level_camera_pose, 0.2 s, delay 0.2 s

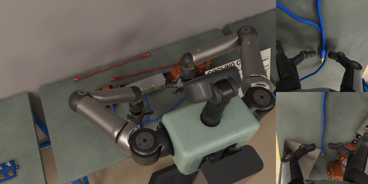R 222 1280 806, 4 100 4, -73 0 69, 30, tips 0 -25 129, 23 103 129, 0 22 130, -23 103 129. L -60 1362 649, -4 100 -1, 16 0 -99, 30, tips 0 25 129, 23 -103 129, 0 -23 131, -23 -102 129. Base. Camera 1372, -3 84 54, 100 4 0
R555820451504600504427500569030t500500500i500500500m500500500r500500500 L485840412496600499516500401030t500500500i500500500m500500500r500500500 B500500500

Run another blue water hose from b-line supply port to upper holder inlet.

R555820451504600504427500568029i500499500r500499500 L485843412496600499516500401030t500500499i500499500m500499500
